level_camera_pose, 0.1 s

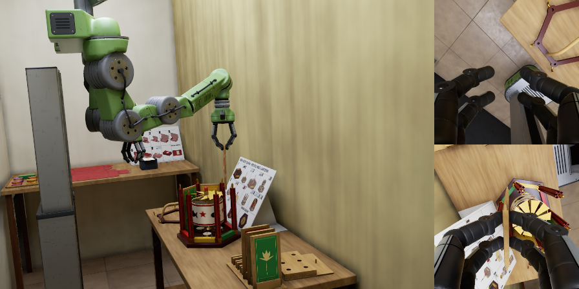R 14 245 1675, 0 100 -2, -100 0 -1, 1, tips 18 -9 146, 18 8 147, -18 8 146, -18 -9 146. L -432 355 2120, 0 100 0, 89 0 -46, 30, tips 18 23 147, 18 -23 147, -18 -23 147, -18 23 147. Base. Camera 642, -1 14 99, 100 6 0
R503561669500600498400500499001t500500500i500500500m500500500r500500500 L392589780500600500589500454030t500500500i500500500m500500500r500500500 B500500500

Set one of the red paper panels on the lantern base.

R504558681500600499402500480000t500513494i500480490m500481491r500519491 L392589780500600499589500454030
